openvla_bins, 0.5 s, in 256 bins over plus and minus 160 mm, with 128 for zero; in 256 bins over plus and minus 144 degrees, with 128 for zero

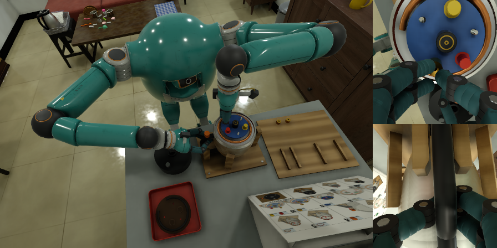R 82 70 717, 88 11 46, -18 -82 54, 0, tips 0 4 140, 12 8 144, -12 5 143. L 131 -24 645, 12 52 85, -13 85 -50, 0, tips 0 9 146, 12 -8 147, -12 -8 147. Base. Camera 784, -11 -53 -84

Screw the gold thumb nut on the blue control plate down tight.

128 128 128 128 128 128 0 128 128 128 128 128 128 128 128 128 129 126 124 122 102 85 0 128 119 124 128 135 125 128 135 125 128 128 128
